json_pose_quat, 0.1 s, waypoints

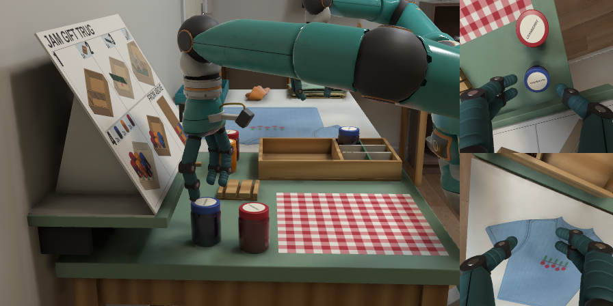R 384 -375 136, 1 0 -100, 92 39 1, 58, tips 0 -38 146, 12 37 147, -12 37 146. L 607 236 104, 0 0 -100, 39 92 0, 58, tips 0 38 145, 12 -37 147, -12 -37 147. Base. Camera 508 1115 427, 6 -95 -29, -100 -6 -1
{"right": {"position": [0.384, -0.375, 0.136], "rotation": [0.002, 0.554, 0.833, 0.002], "gripper": 0.058, "thumb": [0.000, -0.038, 0.146], "index": [0.012, 0.037, 0.147], "middle": [-0.012, 0.037, 0.146]}, "left": {"position": [0.607, 0.236, 0.104], "rotation": [0.001, -0.200, -0.980, 0.000], "gripper": 0.058, "thumb": [0.000, 0.038, 0.145], "index": [0.012, -0.037, 0.147], "middle": [-0.012, -0.037, 0.147]}, "base": [0.000, 0.000, 0.000]}

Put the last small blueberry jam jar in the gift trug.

{"right": {"position": [0.384, -0.374, 0.136], "rotation": [0.003, 0.553, 0.833, 0.002], "gripper": 0.057, "middle": [-0.012, 0.036, 0.146]}, "left": {"position": [0.609, 0.233, 0.075], "rotation": [0.000, -0.200, -0.980, 0.000], "index": [0.012, -0.038, 0.147]}}
